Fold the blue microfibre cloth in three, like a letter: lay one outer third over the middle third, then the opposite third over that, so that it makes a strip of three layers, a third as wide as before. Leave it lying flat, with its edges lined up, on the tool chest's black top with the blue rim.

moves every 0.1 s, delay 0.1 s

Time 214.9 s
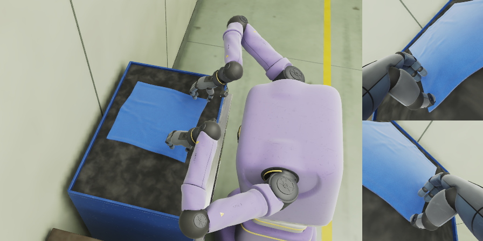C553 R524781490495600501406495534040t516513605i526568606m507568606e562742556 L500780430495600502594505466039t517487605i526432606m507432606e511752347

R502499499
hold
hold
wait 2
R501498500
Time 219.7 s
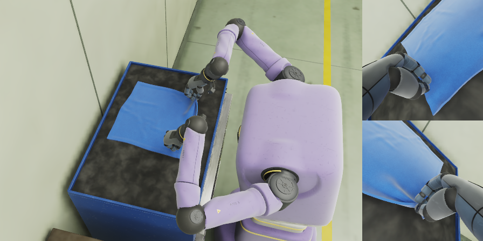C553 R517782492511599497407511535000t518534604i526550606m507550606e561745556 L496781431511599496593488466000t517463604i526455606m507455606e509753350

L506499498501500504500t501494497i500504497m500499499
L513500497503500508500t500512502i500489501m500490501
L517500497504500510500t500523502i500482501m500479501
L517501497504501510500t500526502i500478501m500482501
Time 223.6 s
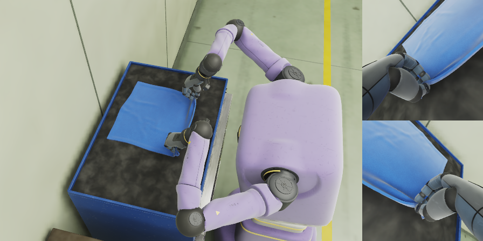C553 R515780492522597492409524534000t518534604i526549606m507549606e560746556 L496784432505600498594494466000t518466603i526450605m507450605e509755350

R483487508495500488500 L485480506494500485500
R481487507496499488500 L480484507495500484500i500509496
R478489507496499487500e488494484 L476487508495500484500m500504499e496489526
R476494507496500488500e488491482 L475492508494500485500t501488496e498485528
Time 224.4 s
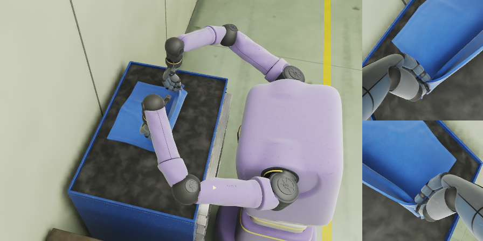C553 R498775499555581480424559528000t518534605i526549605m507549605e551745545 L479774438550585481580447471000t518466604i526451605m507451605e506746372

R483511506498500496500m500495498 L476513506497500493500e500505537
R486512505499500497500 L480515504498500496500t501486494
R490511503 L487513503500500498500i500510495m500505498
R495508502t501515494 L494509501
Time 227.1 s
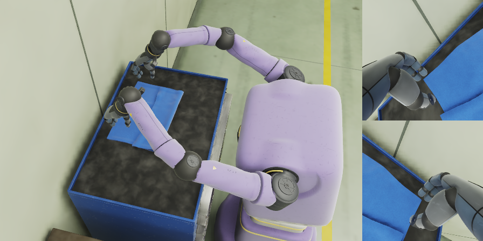C553 R462770512511599496407512534042t517512605i526569607m507569607e546742535 L441770450511599495593488466042t516488606i526431607m507431607e507744390

R483524508502500507500 L482525507502500506500
R492522505 L490523504502499503500e498511506
R498517502 L496517502501500502500e498508504
R501509500 L500509500
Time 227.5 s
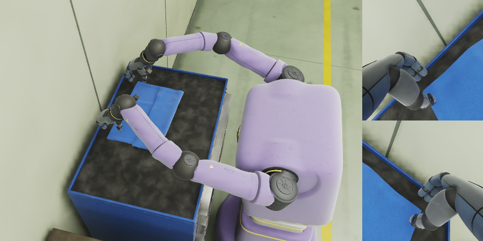C553 R456779514505600498406506534042t517512605i526569607m507569607e545747536 L434779453505600498594494466042t516488606i526431607m507431607e507748392

L502503499
hold
hold
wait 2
R501503500500500501500 L503503499
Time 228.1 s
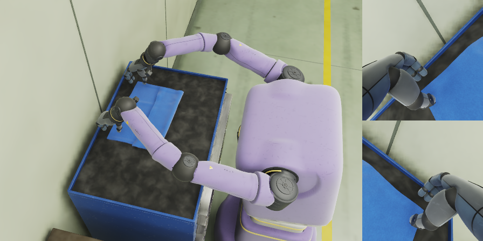C553 R456780514505600498406505534042t517512605i526569607m507569607e545748537 L434781453505600498594495466042t516488606i526431607m507431607e506750391

R500512501 L504511498
R500517502501500501500 L504515497
R501513501 L503512498501500500500
R502507500 L503507499
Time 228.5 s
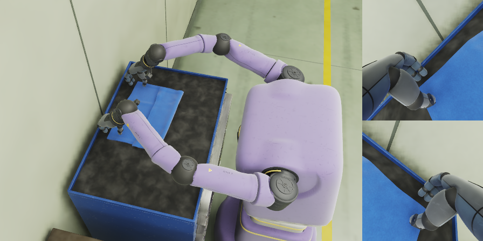C553 R456785515504600499406504534042t517512605i526569607m507569607e545750538 L435785452505600498594495466042t516488606i526431607m507431607e505752389

R502504499 L503504499
R501504499 L502503500
R501503500 L501503500
R503503499t500503500i500499500m500499500 L503504499t501495500i500502500m500501500
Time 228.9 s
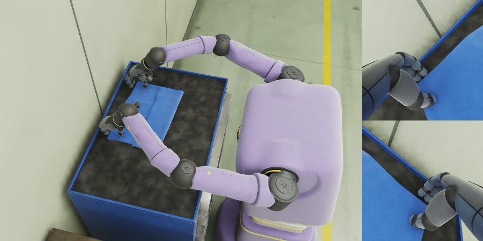C553 R456788515503600499406504534042t516512605i526569607m507569607e545752539 L435788452504600499594495466041t516489606i526431607m507431607e505753387

R504503499t501508499i500495499m500497499 L505504498t501488499i500507499m500504500
R506503498t501513498i500491498m500495499 L506503498t501482497i500512498m500507499
R506503498t501517497i500488497m500493499 L506503498t501482496i500513497m500508499
R506502498i500490498 L506503497t501486497i500512497m500506499
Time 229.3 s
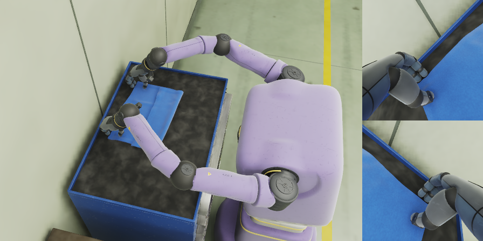C553 R457788514503600499406504534029t517519604i526564605m507564605e546752540 L436788452504600499594496466023t517476604i526437606m507437606e505753385

R506502498t501512498i500490498m500496500 L506502497t501491498i500510498m500505500
R506502498t501509498i500491498m500496500 L506502497t501493499i500509498m500504500
R506501499t501507498i500491498m500497500 L506502497t500495499i500508498m500503500
R506501498t501506498i500492498m500497500 L507502498t500495499i500507498m500502500
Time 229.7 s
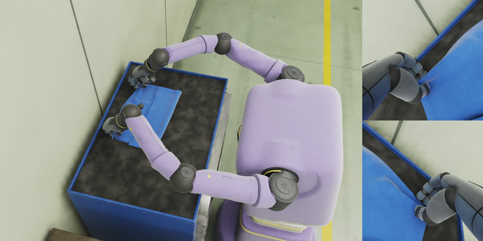C553 R459788514503600499406504534010t517532602i526557604m507557604e547752541 L438788451504600499594496466004t518465602i526445604m507445604e504753383

R506502498t500505499i500493498 L507502498t500495498i500508498m500503500
R505502498t500505500i500493499m500499501 L506502498t501494498
Rm500498501 L504503498i500508498m500503500
R503502500t501505499i500492498 Lt501493498i500508498m500503500
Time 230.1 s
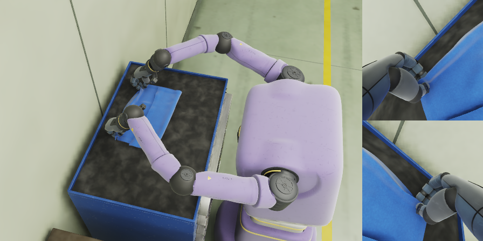C553 R460788513503600499406503534002t518536602i526553604m507553604e548752542 L440788451504600499594496466002t518464602i526447605m507447605e504753381

Rt501507498i500491497m500496499 Li500509497
Lm500504499
Ri500491497 Lt501492497i500509497
Rm500496499
R502499499500500501500t500508497 L502499498500499501500
R503492499501500503500i500491497 L503492498500499504500m500504499
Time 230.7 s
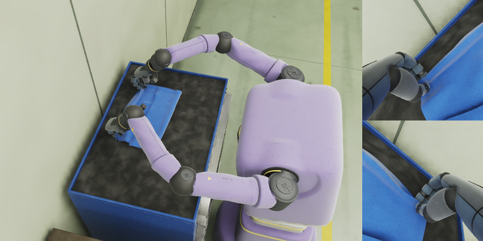C553 R461788513503600499406503534000t518536603i526552605m507552605e548752543 L440788451504600499594496466001t518464603i526447605m507447605e504753380

R505483498503500507500i500491497m500496499 L505483497502500508500i500509496
R508474497505500512500t501509497i500491497m500496499 L509476497504500512500t500491497i500510496m500504499
R514471495505499515500 L513474496505499514500
R520475492505499515500i500491496 L518477494505499515500
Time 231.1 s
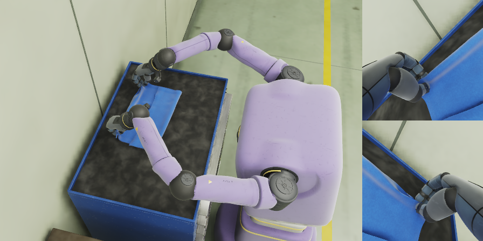C553 R462781512490599504407489534000t517536603i526551605m507551605e552748548 L442781450490599503594511467001t518464603i526448606m507448606e505750372

R525481491505499515500t501510496i500490496m500496498 L523482491505499516500t501490497m500505499
R528487490505499515500e515495515 L526488489505499516500e506497471
R530494489505499515500e513498513 L528493488505500515500m500505498
R531501488505499515500e511504513 L530498488505500514500i500511495m500506498
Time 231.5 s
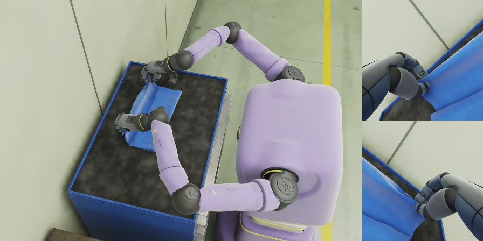C553 R471774509470595510410468531000t517536603i526551606m507551606e558746553 L450774447469595509590532470001t518464603i526447606m507447606e507748362

R530508488504499512500e506506508 L530505488504499512500t501490496i500512495
R528512490503500509500e503507505 L528511489503499509500
R523513492502500505500e501508504 L522514491502500506500
R516513495501500502500e500507503 L515513493
